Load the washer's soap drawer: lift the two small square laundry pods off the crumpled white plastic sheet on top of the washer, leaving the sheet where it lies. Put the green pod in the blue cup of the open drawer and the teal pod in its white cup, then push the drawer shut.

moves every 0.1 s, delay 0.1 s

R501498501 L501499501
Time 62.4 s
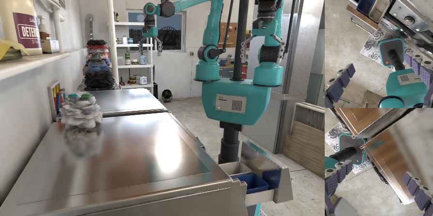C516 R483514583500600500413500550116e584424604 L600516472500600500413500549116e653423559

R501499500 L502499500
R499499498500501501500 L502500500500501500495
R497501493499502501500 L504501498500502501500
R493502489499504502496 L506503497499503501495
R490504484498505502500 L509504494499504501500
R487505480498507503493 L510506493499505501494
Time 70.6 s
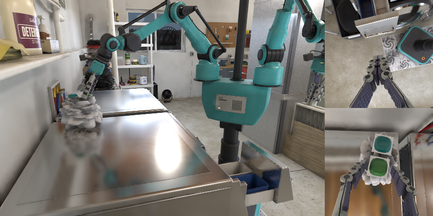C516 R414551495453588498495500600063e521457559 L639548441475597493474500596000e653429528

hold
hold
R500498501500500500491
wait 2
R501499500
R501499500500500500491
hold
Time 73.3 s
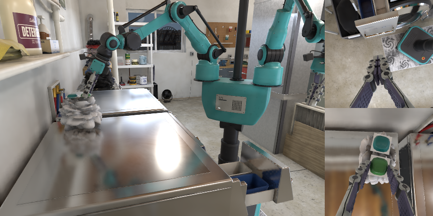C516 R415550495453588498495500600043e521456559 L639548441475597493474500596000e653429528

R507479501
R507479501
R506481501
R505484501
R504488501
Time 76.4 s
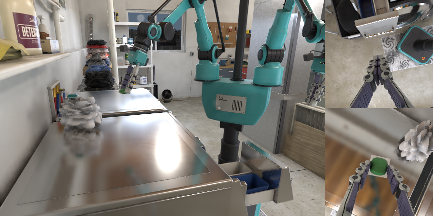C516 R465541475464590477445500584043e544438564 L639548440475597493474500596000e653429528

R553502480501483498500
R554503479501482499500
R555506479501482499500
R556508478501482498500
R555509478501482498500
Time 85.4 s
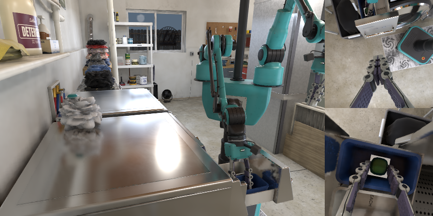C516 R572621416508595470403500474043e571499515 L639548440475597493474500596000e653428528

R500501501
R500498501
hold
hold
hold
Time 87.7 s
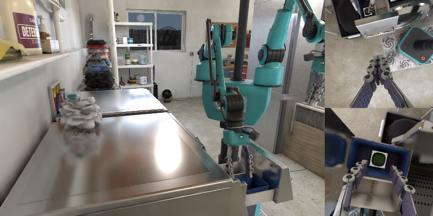C516 R571608419508595470403500474058e570485518 L639548440475597493474500596000e653428528

R498460513
R498467511
R498475509
R498484506
hold
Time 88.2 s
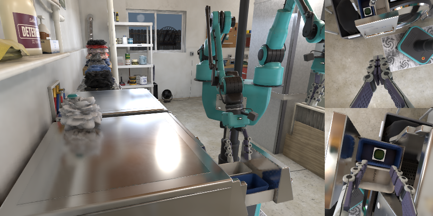C516 R570593424508595470403500474058e570472524 L639548440475597493474500596000e653428528

hold
hold
R499497502
R499495503500501501500
R498491504499502500500
R497488505499503500500
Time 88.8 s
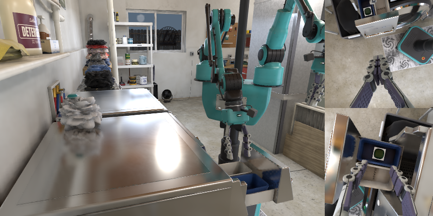C516 R570591425508595470403500474058e570470525 L639548440475597493474500596000e653428528

R496484506499504500500
R494481507499505500500
R492478509499507500500
R489475511499508500500
R486472513499509500500
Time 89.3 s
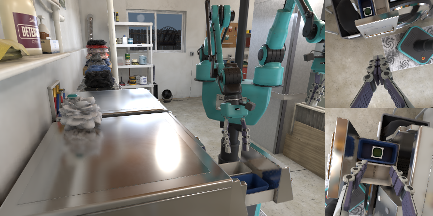C516 R568586427506595468402500480058e570465528 L639548440475597493474500596000e653428528

R483470515499510500500
R480469516499511500500
R477468517499511500500
R473468518498512500500
R469468519498513500500
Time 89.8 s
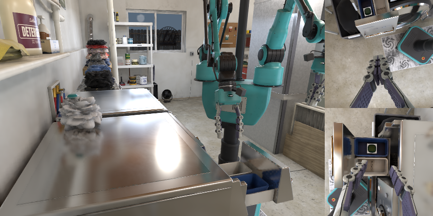C516 R561574432502594467400500494058e568455535 L639548440475597493474500596000e653428528

R465469521498514500500
R462470523498515500500
R459471524498515500500
R456471524498516500500
R452473525498516501500
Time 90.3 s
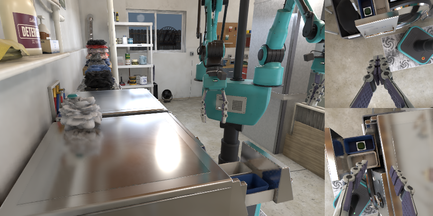C516 R547562440495593465401500514058e565445545 L639548440475597493474500596000e653429528

R450475525498517501500
R448476526498517501500
R447476527498518501500
R445477528498518501500
R444479528498518501500
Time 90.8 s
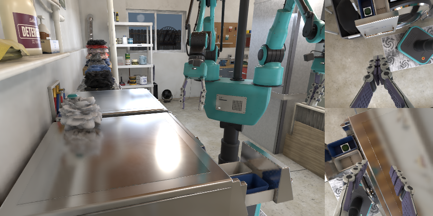C516 R527552450486592464407500536058e561438555 L639548440475597493474500596000e653429528

R442481528498518502500
R441481528499519502500
R440482528499519502500
R440482528498519502500
R439485527498519502500
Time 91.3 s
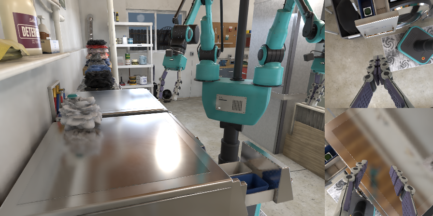C516 R504544461476591467419500559058e556435563 L639548440475597493474500596000e653429528

R440487527498519502500
R440489526499519502500
R441490526499519502500
R441491525499518503500
R440491524499518503500
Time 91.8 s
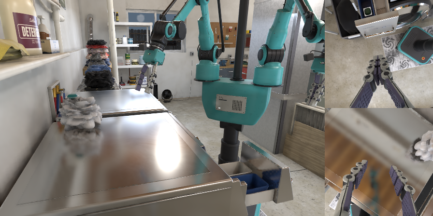C516 R479540471466590473438500578058e551435566 L639548440475597493474500596000e653429528

R441492522499518503500
R441493522499518502500
R443494521499517502500
R445495522499516503500
R447496521499516503500
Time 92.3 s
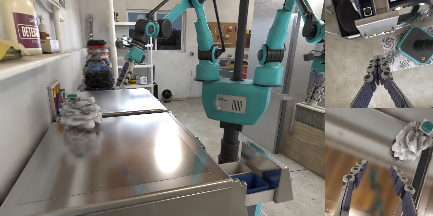C516 R455537480458589481459500591058e543438565 L639548440475597493474500596000e653429528

R449496520499515503500
R451497518500515502500
R453499517500514502500
R455499515500514502500
R457500514500513502500
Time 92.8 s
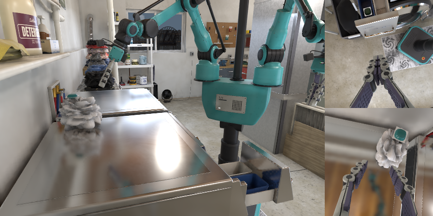C516 R434536487453588490480500598058e534444563 L639548441475597493474500596000e653429528

R460500512500511502500
R464500510500508502500
R467500509500505502500
R469499508
R472500507
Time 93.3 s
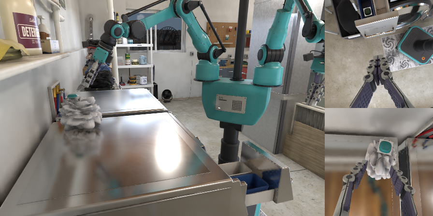C516 R418537491450587498494499600058e526451560 L639548441475597493474500596000e653429528

R476500505
R481501504
R485500504
R489500503
R493499503
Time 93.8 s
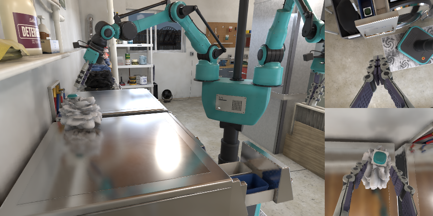C516 R408538493450586498495499600058e520457559 L639548441475597493474500596000e653429528

hold
hold
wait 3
R501499500
R502498500
hold
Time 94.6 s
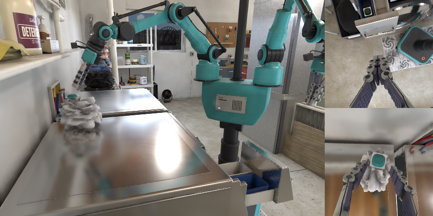C516 R406538494450586498495499600058e519458559 L639548441475597493474500596000e653429528

hold
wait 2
R500499501
R500501501
R499502501
R498504501
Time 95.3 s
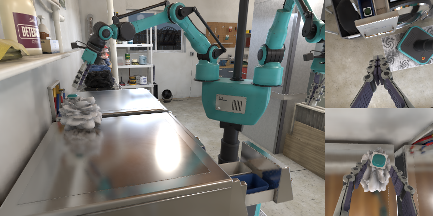C516 R406538494450586498495499600058e519458559 L639548441475597493474500596000e653429528

R498505501
R497505501
R498505501
R498505501
R498505501
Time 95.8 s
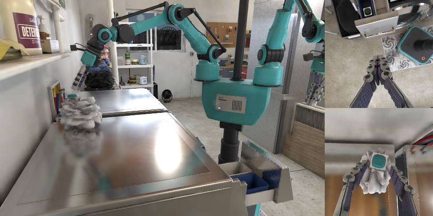C516 R405541494450586498495499600058e518460558 L639548441475597493474500596000e653429528

R498505501
R498505500
R498505500
R498505500
R498505501
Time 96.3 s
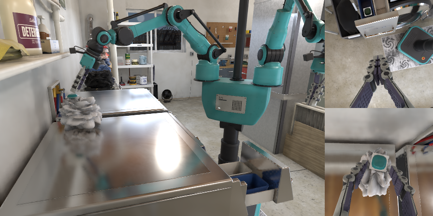C516 R404544493450586498495499600058e517462558 L639548441475597493474500596000e653429528

R497504501499500500503
R497504501499500500503
R497505501500500500503
R497505500500500500503
R497505500500500500496
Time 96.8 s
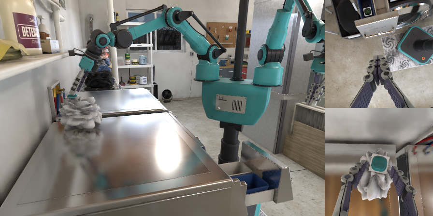C516 R402546493450586497495500600061e516464557 L639548441475597493474500596000e653428528

R497505500
R498505501
R498505502
R498505502
R498504501
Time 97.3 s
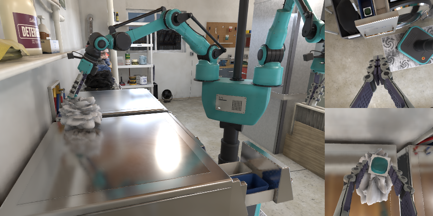C516 R401549493450586498495500600057e514466557 L639548441475597493474500596000e653428528

R499503501
hold
R501500501
hold
hold
R501499501500500500496
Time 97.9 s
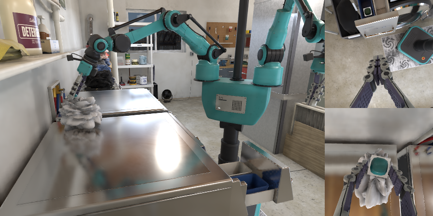C516 R400551493450586498495500600057e514467557 L639548441475597493474500596000e653428528

R501498501
hold
hold
R500498501500500500492
hold
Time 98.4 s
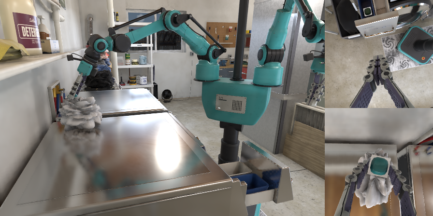C516 R400551493450586497495500600048e514467556 L639548441475597493474500596000e653429528

R500499501500500500494
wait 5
R501498501
R502497501
R504494501
R507490501
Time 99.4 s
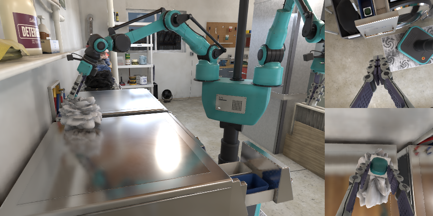C516 R400551493450586498495500600043e514467557 L639548441475597493474500596000e653429528

R509487501
R512485501
R514483500
R517481500
R520481500500497500500
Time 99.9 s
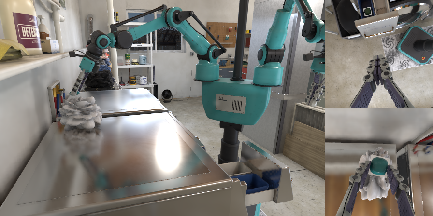C516 R403547493450586497495500600043e516463557 L639548441475597493474500596000e653428528

R523481499500495499500
R527481498500492499500
R530481497500490499500
R533481496500489499500
R535481495500489498500
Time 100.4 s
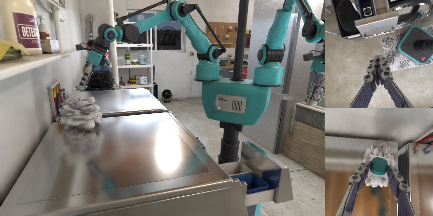C516 R413540492451587494487500599043e523454560 L639548441475597493474500596000e653429528

R539482494501488498500
R542484494501487498500
R546486493501486498500
R548488492500486498500
R550490491500485498500
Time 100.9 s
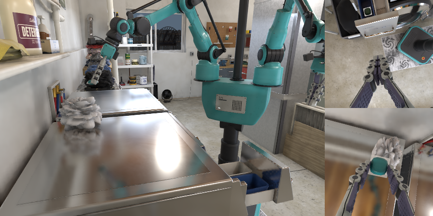C516 R428533490454588486470499595043e532444565 L639548441475597493474500596000e653429528

R552492490500485498500
R553494490501484498500
R554495490501484498500
R555496489501484498500
R556497488501484498500
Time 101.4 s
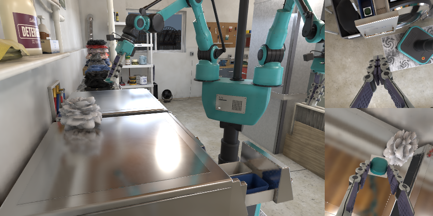C516 R449530486460589478451500587043e543436570 L639548441475597493474500596000e653429528

R557500488501483498500
R558502488501483498500
R558505488502482498500
R558506488502482498500
R559508487502482498500
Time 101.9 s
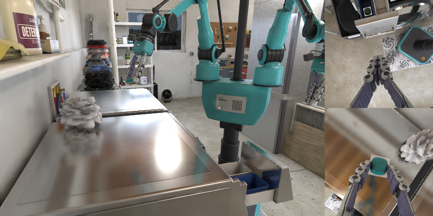C516 R472531480468590471432499573043e552431574 L639548441475597493474500596000e653429528

R559509486501482497500
R558511486501482498500
R556513485502482498500
R556515485502482498500
R556517485502482498500
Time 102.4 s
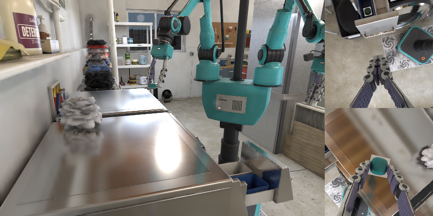C516 R496536474478591466416499554043e558430574 L639548440475597493474500596000e653429528

R556518485502482498500
R555519485502483498500
R554520485502483499500
R553521485502483499500
R551522485501483499500
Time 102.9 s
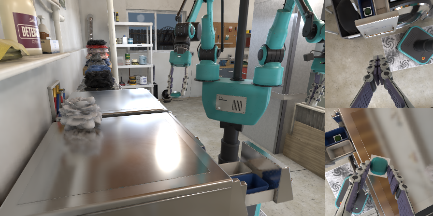C516 R518544467488593465405499531043e561431570 L639548440475597493474500596000e653429528

R548522485501483499500
R545523486502484499500
R542523487502484499500
R540525488502485499500
R538527488502485499500
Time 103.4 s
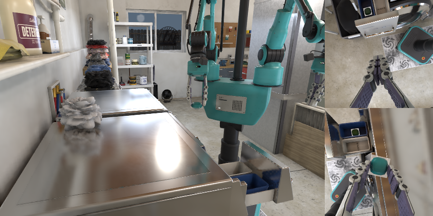C516 R538554460496594465400499508043e563434561 L639548440475597493474500596000e653429528

R535529489502486499500
R532530489501486500500
R529529489501487500500
R527529489501487500500
R523528489502488500500
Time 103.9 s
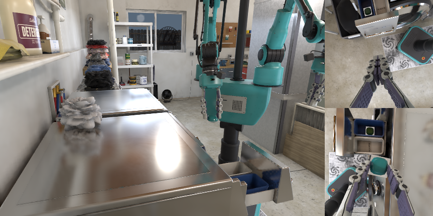C516 R552566455503594467401499488043e565441550 L639548440475597493474500596000e653429528

R521528489501489500500
R518526490501492500500
R516525491
R513523492
R510522493
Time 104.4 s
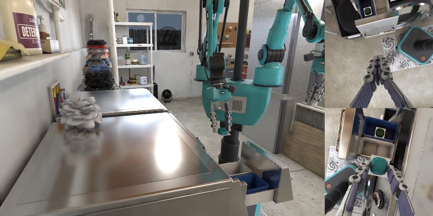C516 R561578450507595470403500475043e566449540 L639548440475597493474500596000e653429528

R507519495
R505517496
R503514497
R502511498
R501507499
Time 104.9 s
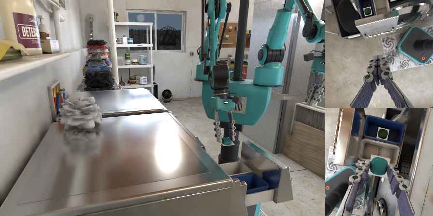C516 R564587447508595470403500474043e567456534 L639548440475597493474500596000e653429528

R501504500
hold
hold
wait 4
R498499502
hold
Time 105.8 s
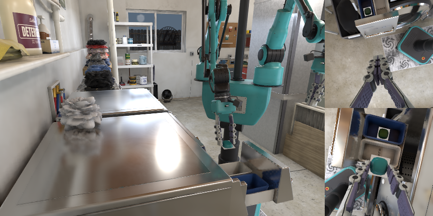C516 R565589447508595470403500474043e567458533 L639548440475597493474500596000e653429528

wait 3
R500499501
R500500500
R500503500
R500506499
R500510498
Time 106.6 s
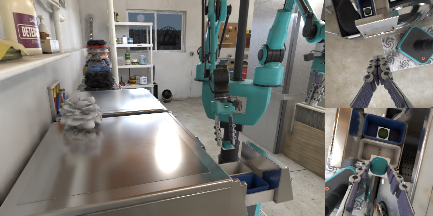C516 R564590446508595470403500474043e567458532 L639548440475597493474500596000e653429528

R500512497
R501515496
R501517495
R502519495
R502520495
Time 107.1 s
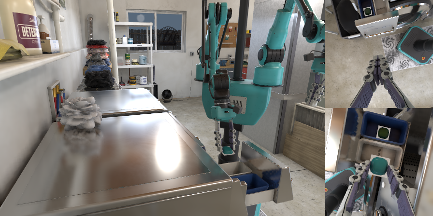C516 R565596445508595470403500474043e567463529 L639548440475597493474500596000e653429528

R502520496
R502521495
R502521495
R502522494
R502522494
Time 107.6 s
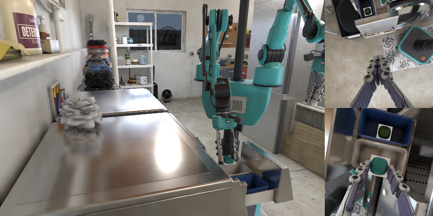C516 R566605442508595470403500474043e567471524 L639548440475597493474500596000e653428528

R501522494
R501521495
R500520495
R500518496
R500515496
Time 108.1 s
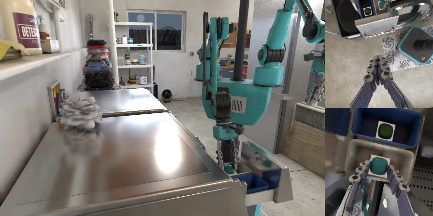C516 R566614439508595470403500474043e567480520 L639548440475597493474500596000e653428528

R501513497
R501511497
R501507498
R500504499
hold
